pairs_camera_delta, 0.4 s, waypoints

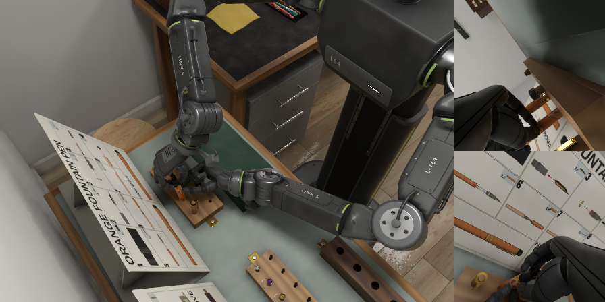R -119 72 942, 12 55 83, -94 34 -9, 14, tips 11 26 103, 20 52 105, 5 53 105, -8 34 50, -18 33 45. L -102 89 978, -91 41 -12, 41 75 -53, 0, tips 13 -34 103, 14 -46 105, 6 -37 55, -9 -35 49, -18 -35 44. Base. Camera 917, 0 -58 -81

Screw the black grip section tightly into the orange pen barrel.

R: position x=-1 y=-1 z=+0 rotation rx=-6.6 ry=-31.8 rz=-46.7 grip=+8 thumb thumb_x=+1 thumb_y=-4 thumb_z=+1 index index_x=+0 index_y=+4 index_z=+1 middle middle_x=+0 middle_y=+4 middle_z=+1 ring ring_x=+0 ring_y=+1 ring_z=+5 little little_x=+0 little_y=+0 little_z=+2 | L: position x=-4 y=+2 z=-2 rotation rx=+0.0 ry=-0.2 rz=-0.2 thumb thumb_x=+1 thumb_y=-2 thumb_z=-1 index index_x=+1 index_y=+5 index_z=-2 middle middle_x=+0 middle_y=+0 middle_z=+0 ring ring_x=+0 ring_y=+0 ring_z=+0 little little_x=+0 little_y=+0 little_z=+0 | base forward=+0 left=+0 turn_left=+0.0
